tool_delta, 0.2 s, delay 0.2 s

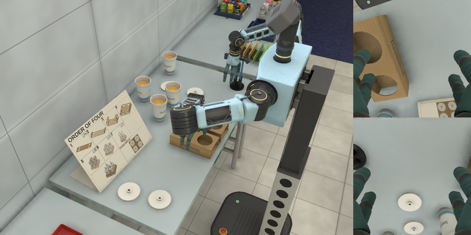R 309 1108 1619, 0 100 0, -46 0 -89, 104, tips 19 -60 131, 19 60 131, -19 60 131, -19 -60 131. L 84 1165 1180, 0 100 0, -68 0 -74, 104, tips 19 60 131, 19 -60 131, -19 -60 131, -19 60 131. Base. Camera 1325, 0 66 75, 100 0 0

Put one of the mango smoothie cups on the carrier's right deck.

R500499501500500500499i500500500m500500500r500499500 L499499500500500500499i500500500m500500500r500500500 B519454580
